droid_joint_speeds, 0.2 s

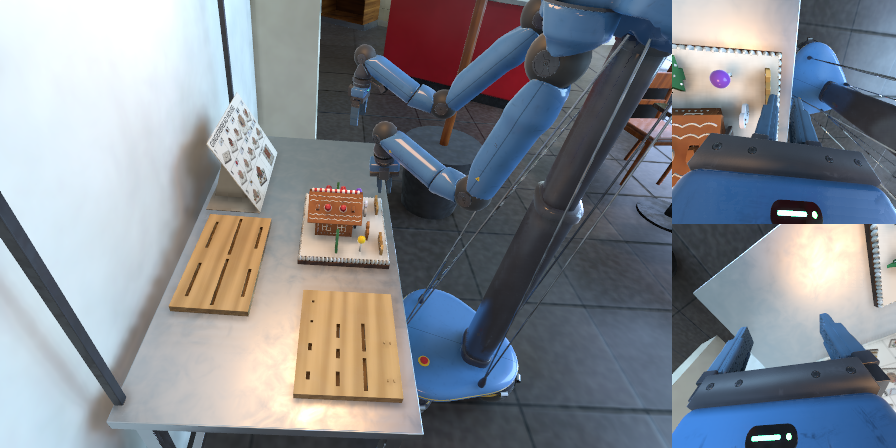R joints 4 28 88 0 -115 -4, 584 -255 239, 0 0 -100, 0 100 0, 94. L joints -27 4 99 12 -103 133, 397 1 124, -10 -18 -98, -97 -21 14, 20. Torso joints 840. Base. Camera 243 1095 872, 21 -73 -65, -94 -33 7

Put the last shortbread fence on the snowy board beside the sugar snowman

[0.00, 0.00, 0.00, 0.00, 0.00, 0.00, 0.00, 0.29, -0.13, 0.36, 0.54, -0.18, -0.51, 0.78, 0.000, 0.000, 0.000, 0.00]
